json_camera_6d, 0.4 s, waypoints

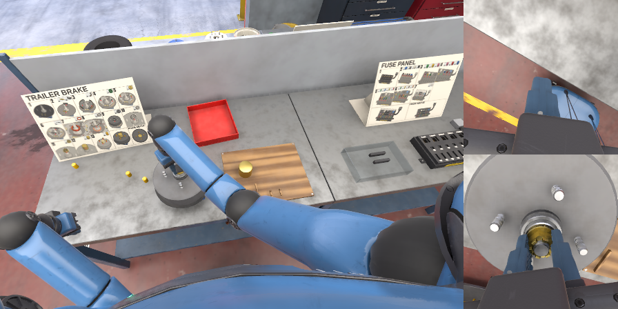R -196 47 803, 0 54 84, 77 -53 35, 26. L -476 226 666, -14 31 94, 87 -42 27, 0. Base. Camera 850, 0 -54 -84
{"right": {"position": [-0.196, 0.047, 0.803], "rotation": [-0.636, -0.649, 0.417, 0.772, -0.534, 0.345], "gripper": 0.026}, "left": {"position": [-0.476, 0.226, 0.666], "rotation": [-0.476, -0.852, 0.216, 0.869, -0.418, 0.267], "gripper": 0.000}, "base": [0.000, 0.000, 0.000]}

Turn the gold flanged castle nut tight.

{"right": {"position": [-0.195, 0.049, 0.803], "rotation": [0.162, -0.830, 0.533, 0.987, 0.138, -0.085], "gripper": 0.016}, "left": {"position": [-0.476, 0.227, 0.665], "rotation": [-0.476, -0.853, 0.216, 0.869, -0.418, 0.267], "gripper": 0.000}, "base": [0.000, 0.000, 0.000]}
